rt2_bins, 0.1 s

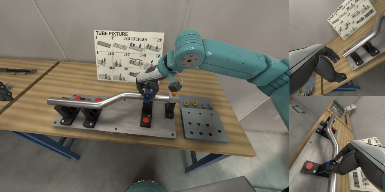R 442 -73 1017, 0 -2 -100, 58 81 -2, 9, tips 15 29 124, 15 62 125, 7 45 65. L 399 362 1097, 0 0 -100, -98 17 0, 50, tips 15 -14 125, 24 -80 126, 7 -79 125. Base. Camera 154 -13 1338, 66 -11 -75, -17 -99 0

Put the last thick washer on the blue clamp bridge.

0 128 128 128 128 128 128 255 128 128 128 128 128 128 128 128 128 128 128 128 128 128 128 121 128 128 128 128 128 128 128 128 128 128 128 128
